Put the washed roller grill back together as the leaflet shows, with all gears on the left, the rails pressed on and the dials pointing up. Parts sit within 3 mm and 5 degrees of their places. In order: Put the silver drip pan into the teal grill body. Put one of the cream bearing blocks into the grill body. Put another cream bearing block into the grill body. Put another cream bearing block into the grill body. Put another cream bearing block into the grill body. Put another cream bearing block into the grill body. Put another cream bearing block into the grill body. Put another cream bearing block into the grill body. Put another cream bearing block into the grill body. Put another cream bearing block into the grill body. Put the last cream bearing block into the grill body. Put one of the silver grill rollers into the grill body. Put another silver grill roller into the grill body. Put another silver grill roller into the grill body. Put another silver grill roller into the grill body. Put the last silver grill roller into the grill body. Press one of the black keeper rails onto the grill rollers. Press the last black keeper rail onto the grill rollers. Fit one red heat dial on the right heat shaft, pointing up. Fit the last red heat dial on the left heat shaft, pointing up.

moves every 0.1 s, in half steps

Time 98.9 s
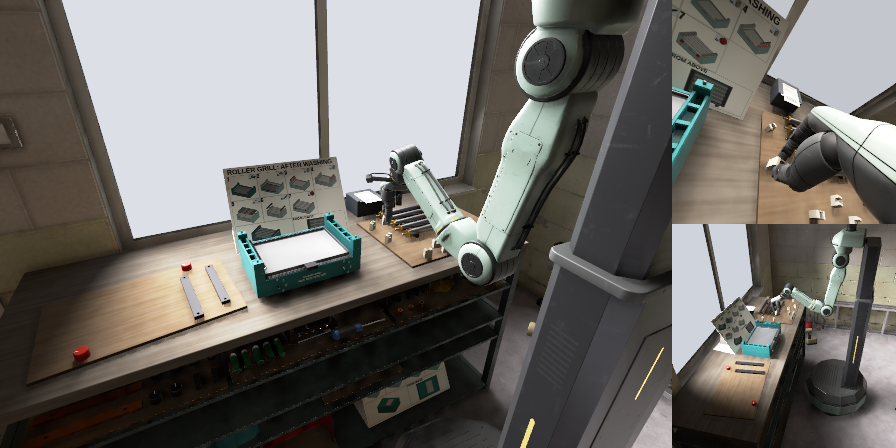C527 R539627516500600500498500600000t520543649i522568650m508553580r487550572e583608417

R460468492500466500500i501496499
R460470492500468500500t501505498i501495498
R458472493499468502500t500504499i500496499
R452478491499468502500t500503499i500497499
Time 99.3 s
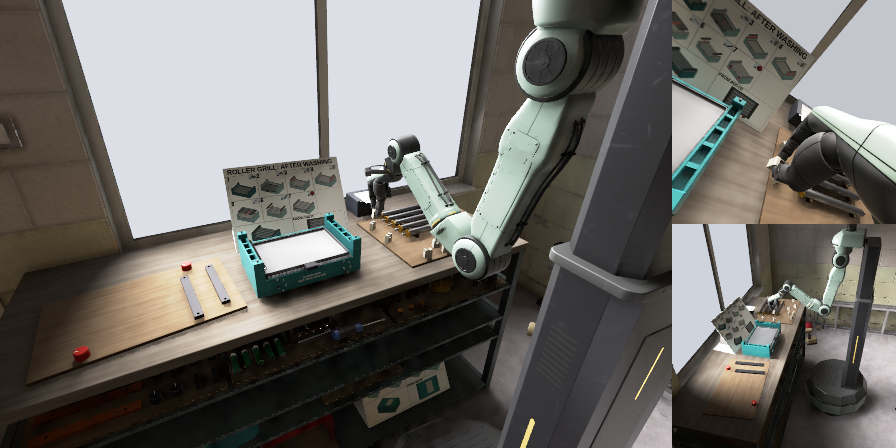C527 R530621514501600500472500596000t520543649i522568650m508553581r487550572e581607421

R444484490499468502500
R433490489499466502500
R426496488500466500500t501504499i501496499
R424498484500468500500t500503499
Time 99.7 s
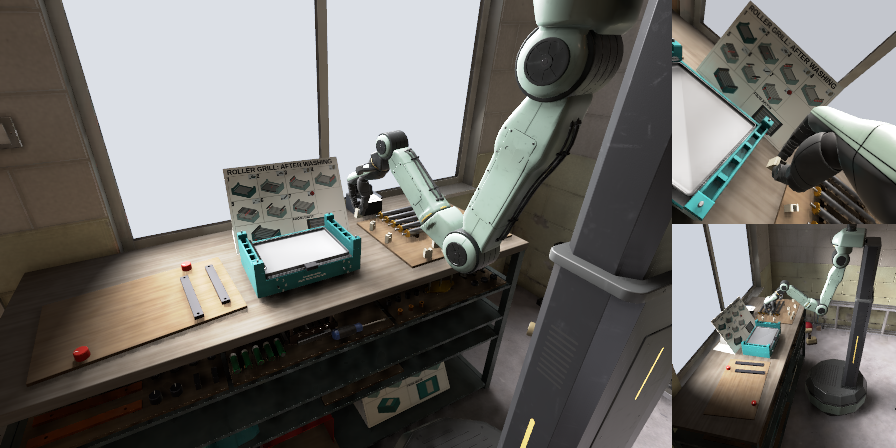C527 R514619511501600500448501586000t520543649i522568650m508553581r487550572e576606425

R426498481499468502500t500504499
R429500481499466502500t500505498i500495498m500500499r500500499
R429504484499466502500t501506498i501494498m500500498r500501498
R428504485499468502500t501507498i501493498m500501497r500501497
